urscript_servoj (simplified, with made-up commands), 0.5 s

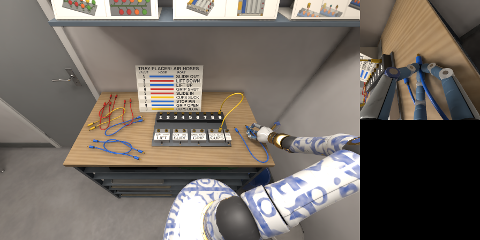R joints 74 57 30 104 70 30 35, 536 -274 22, 75 29 -59, -55 -22 -81, 4, tips 0 -10 147, 7 7 147, -8 6 147. Torso joints 594. Base. Head 0 50. Camera 17 151 734, 64 0 -77, 0 -100 0
servoj([1.2873, 0.9990, 0.5198, 1.8199, 1.2246, 0.5252, 0.6127])
rq_move(248)
set_thumb([0.000, -0.010, 0.147])
set_index([0.007, 0.007, 0.147])
set_middle([-0.008, 0.006, 0.147])
set_torso([0.594])
set_base([0.000, 0.000, 0.0000])
set_head([0.0002, 0.8729])

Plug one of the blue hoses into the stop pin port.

servoj([1.0382, 0.8046, 0.3189, 1.7956, 1.0295, 0.5214, 1.0226])
rq_move(255)
set_thumb([0.000, -0.010, 0.146])
set_index([0.006, -0.003, 0.145])
set_middle([-0.007, -0.001, 0.147])
